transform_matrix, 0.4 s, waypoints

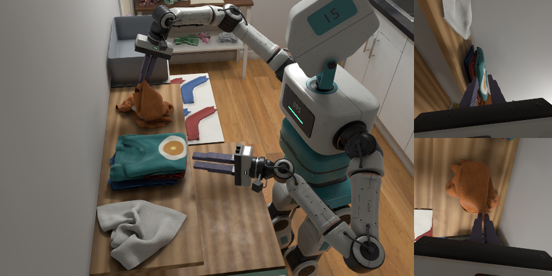R 606 -344 1226, 35 -6 -93, 92 -16 36, 6. L 528 94 1189, 85 -52 -6, 7 -1 100, 28. Base. Camera 758 889 2006, -23 -71 -66, -95 31 0
right matrix: 0.171 0.919 0.355 0.606 0.985 -0.161 -0.057 -0.344 0.005 0.359 -0.933 1.226; gripper: 0.006
left matrix: 0.519 0.067 0.852 0.528 0.855 -0.012 -0.519 0.094 -0.024 0.998 -0.063 1.189; gripper: 0.028
base: 0.000 0.000 0.000

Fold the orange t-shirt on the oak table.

right matrix: 0.171 0.897 0.408 0.600 0.985 -0.157 -0.067 -0.332 0.004 0.414 -0.910 1.286; gripper: 0.007
left matrix: 0.525 0.070 0.848 0.529 0.851 -0.014 -0.525 0.093 -0.025 0.997 -0.067 1.189
base: -0.001 0.000 0.000
